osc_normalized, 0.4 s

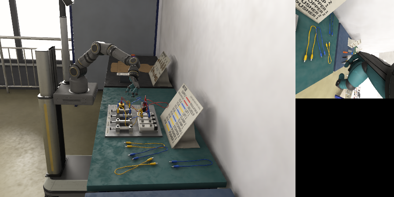R 434 -438 280, -51 -37 -78, 58 -82 0, 13, tips 14 21 90, 14 58 92, 5 37 62. Base. Camera 432 -1773 832, 8 92 -39, 100 -6 6

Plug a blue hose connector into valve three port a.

[0.012, -0.011, -0.009, 0.003, 0.003, 0.000, 0.66, 0.000, 0.000, 0.000, 0.000, 0.000, 0.000, 0.000, 0.000, 0.000, 0.411, -0.441, 0.005]
